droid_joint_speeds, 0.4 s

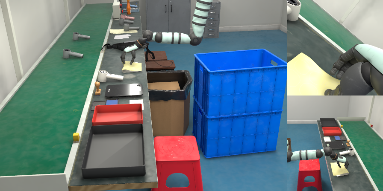R joints 3 4 99 -6 -54 1, 539 9 43, 19 0 -98, 98 4 19, 30, tips 15 24 125, 22 69 125, 5 70 125, -13 70 122, -33 70 109. Torso joints 267. Base. Camera 463 2209 792, -1 -91 -42, -100 3 -4

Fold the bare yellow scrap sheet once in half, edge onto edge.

[0.04, 0.05, 0.02, -0.10, -0.28, 0.10, 0.68, 0.000, 0.000, 0.000, 0.000, 0.000, 0.000, 0.000, 0.000, 0.000, 0.000, 0.000, 0.000, 0.000, 0.000, 0.000, 0.000, 0.000, 0.000, 0.000]
